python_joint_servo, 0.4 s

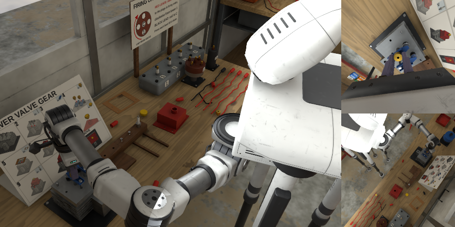R joints -72 104 83 105 74 93 -83, 698 148 169, 0 0 -100, 75 -66 0, 21. Torso joints 643. Base. Camera 256 667 957, 20 -74 -64, -95 -30 5
arm.servo_j([-1.254, 1.821, 1.456, 1.826, 1.299, 1.619, -1.441])
arm.gripper.move(0.021)
torso.move(0.643)
base.move(0.000, 0.000, 0.000)

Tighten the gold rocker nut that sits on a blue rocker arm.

arm.servo_j([-1.243, 1.754, 1.407, 1.823, 1.353, 1.685, -0.516])
arm.gripper.move(0.012)
